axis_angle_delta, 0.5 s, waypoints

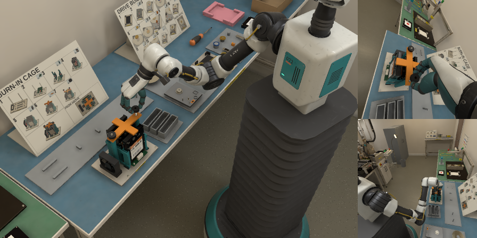R 490 -337 1080, 0 0 -100, 100 -8 0, 21, tips 16 28 125, 24 65 126, 7 63 125, -10 43 56, -22 42 51. Base. Camera 934 601 2154, -38 -55 -74, -83 56 1

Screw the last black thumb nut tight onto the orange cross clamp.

position: -0.1 0.1 -0.2; rotation: 0.55 -0.83 0.05 0.3; gripper: 0.6; thumb: 0.2 1.6 -0.4; index: -0.2 -0.9 -0.2; middle: 0.0 -0.6 -0.3; ring: 0.0 0.0 0.0; little: 0.0 0.0 0.0
base: 0.0 0.0 0.0
